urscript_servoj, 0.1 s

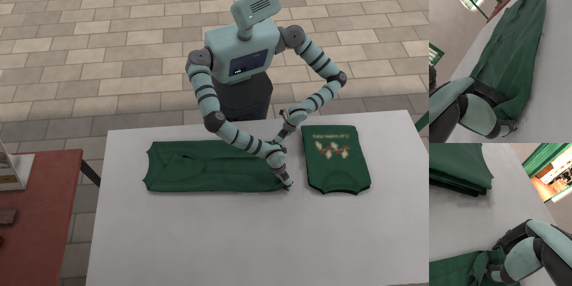R joints 93 30 -98 67 81 -48 68, 634 -34 14, -6 -2 -100, 95 31 -7, 19, tips 13 21 104, 18 53 105, 4 52 105. L joints 56 46 -62 114 68 -60 31, 439 27 15, 3 -6 -100, -46 88 -7, 20, tips 13 -22 105, 18 -54 106, 4 -56 105. Torso joints 214. Base. Camera 1006 -466 1284, -48 15 -87, 35 94 -4
servoj([1.6190, 0.5196, -1.7112, 1.1677, 1.4113, -0.8399, 1.1798]) # right
rq_move(195) # right
set_thumb([0.013, 0.021, 0.104]) # right
set_index([0.018, 0.053, 0.105]) # right
set_middle([0.004, 0.052, 0.105]) # right
servoj([0.9813, 0.7981, -1.0772, 1.9836, 1.1876, -1.0454, 0.5449]) # left
rq_move(192) # left
set_thumb([0.013, -0.022, 0.105]) # left
set_index([0.018, -0.054, 0.106]) # left
set_middle([0.004, -0.056, 0.105]) # left
set_torso([0.214])
set_base([0.000, 0.000, 0.0000])

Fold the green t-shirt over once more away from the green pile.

servoj([1.6148, 0.5244, -1.7150, 1.1814, 1.3934, -0.8360, 1.1971]) # right
rq_move(217) # right
set_thumb([0.013, 0.023, 0.105]) # right
set_index([0.018, 0.048, 0.105]) # right
set_middle([0.004, 0.047, 0.105]) # right
servoj([0.9829, 0.7914, -1.0812, 1.9740, 1.1882, -1.0469, 0.5434]) # left
rq_move(223) # left
set_thumb([0.013, -0.028, 0.104]) # left
set_index([0.018, -0.047, 0.105]) # left
set_middle([0.004, -0.051, 0.105]) # left
